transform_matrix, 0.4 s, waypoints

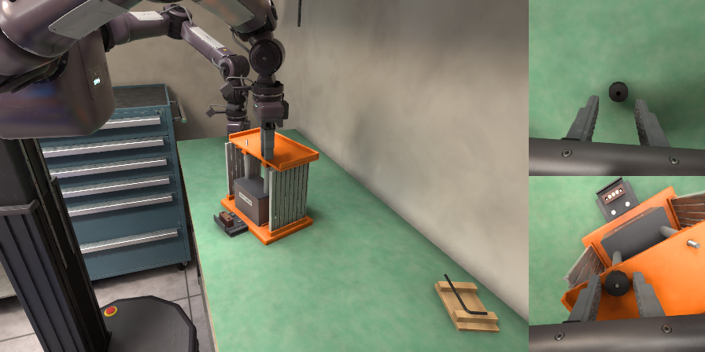R 496 -102 1034, 0 0 -100, -2 100 0, 36. L 457 249 881, 0 -1 -100, 27 96 0, 40. Base. Camera 373 -787 1329, 15 87 -46, 99 -17 0
right matrix: -1.000 -0.015 -0.003 0.496 -0.015 1.000 -0.003 -0.102 0.003 -0.003 -1.000 1.034; gripper: 0.036
left matrix: -0.963 0.268 0.002 0.457 0.268 0.963 -0.005 0.249 -0.003 -0.005 -1.000 0.881; gripper: 0.040
base: 0.000 0.000 0.000

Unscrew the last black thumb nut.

right matrix: -0.999 -0.033 0.003 0.496 -0.033 0.999 0.002 -0.102 -0.003 0.002 -1.000 1.034; gripper: 0.021
left matrix: -0.963 0.268 0.001 0.457 0.268 0.963 -0.006 0.249 -0.002 -0.005 -1.000 0.882
